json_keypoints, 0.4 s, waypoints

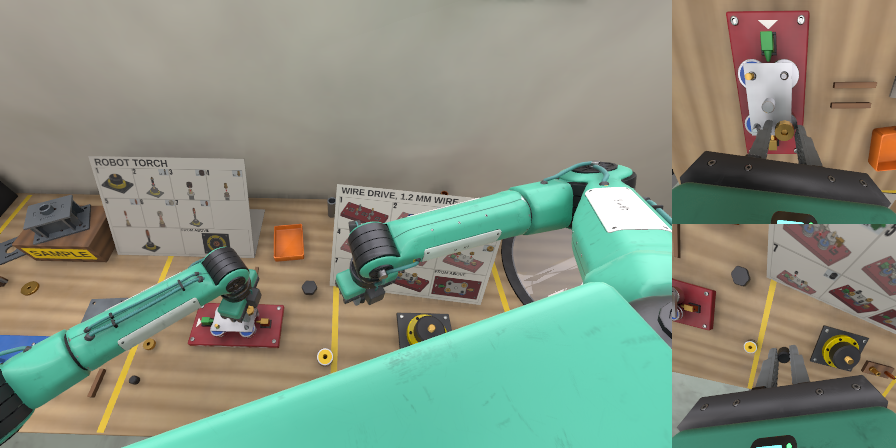R 369 -162 183, 5 1 -100, 11 -99 0, 17. L 469 96 66, 0 1 -100, 86 -50 0, 33. Base. Head -18 53. Camera 126 -24 815, 57 -19 -80, -31 -95 0
{"right": {"points": [363.0, -162.8, 302.4, 366.7, -143.7, 182.6, 370.7, -180.4, 182.5]}, "left": {"points": [468.8, 94.3, 186.2, 492.1, 82.1, 66.1, 446.0, 109.1, 66.3]}, "base": [0.0, 0.0, 0.000], "head": [-0.314, 0.925]}

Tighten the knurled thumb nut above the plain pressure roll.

{"right": {"points": [363.1, -162.6, 302.4, 367.8, -152.0, 182.5, 370.0, -172.0, 182.5]}, "left": {"points": [468.9, 94.2, 186.3, 477.9, 90.4, 66.3, 460.2, 100.6, 66.4]}, "head": [-0.313, 0.925]}
